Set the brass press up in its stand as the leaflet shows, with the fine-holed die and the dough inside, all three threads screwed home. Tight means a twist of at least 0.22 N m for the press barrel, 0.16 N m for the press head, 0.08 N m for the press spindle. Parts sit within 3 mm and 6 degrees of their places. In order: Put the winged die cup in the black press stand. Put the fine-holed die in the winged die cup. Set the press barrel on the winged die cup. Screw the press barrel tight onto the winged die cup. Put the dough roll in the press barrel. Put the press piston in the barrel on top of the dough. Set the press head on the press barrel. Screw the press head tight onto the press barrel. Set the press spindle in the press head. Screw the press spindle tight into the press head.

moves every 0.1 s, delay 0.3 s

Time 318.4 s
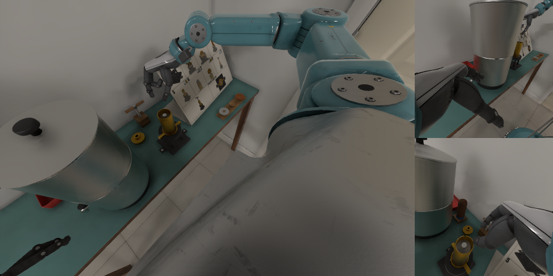C558 R463588341483593467404491525016t515525625i515569626m506543574e567547347 L427610229558575533550500413096t515512623i521394624m504394625e437578124

R494496505509485498500
R494495505509485498500
R494495505509484499500
R494495505509484499500
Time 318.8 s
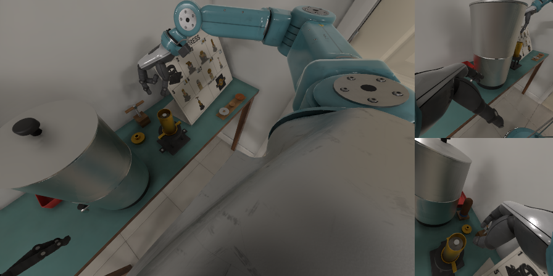C558 R461586344491597477400492502016t515525625i515569626m506543574e560546349 L427610229558575533550500413096t515512623i521394624m504394625e437578124

R494496505509485498500
R495496505509487498500
R496497504507489499500
R497498503505492500500
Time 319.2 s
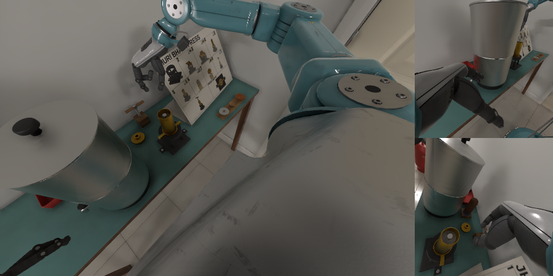C558 R459584346497599489403495478016t515525625i515569626m506543574e553545350 L427610229558575533550500413096t515512623i521394624m504394625e437578124

hold
hold
hold
B501503505
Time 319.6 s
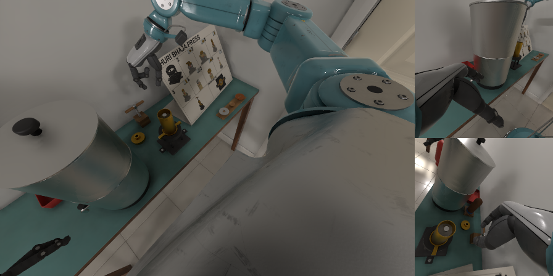C558 R457582348500600499407499462016t515525625i515569626m506543574e548545350 L427610229558575533550500413096t515512623i521394624m504394625e437578124

B502511518
B504519531
R498499497500500499500 B504521534
B503515524
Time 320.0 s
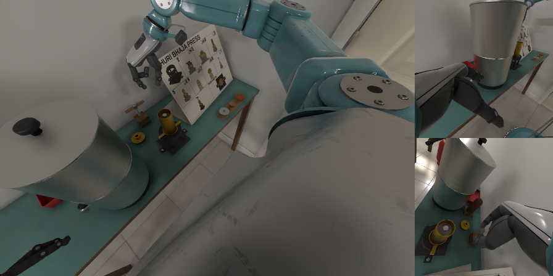C558 R457582348500600500408499461016t515525625i515569626m506543574e548545350 L427609229558575533550500413096t515512623i521394624m504394625e436578124

hold
hold
hold
hold
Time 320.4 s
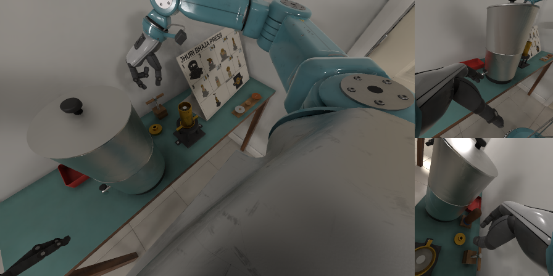C558 R458582348501600500408500461016t515525625i515569626m506543574e549544351 L427610229558574533550500413096t515512623i521394624m504394625e437578125

hold
hold
hold
hold
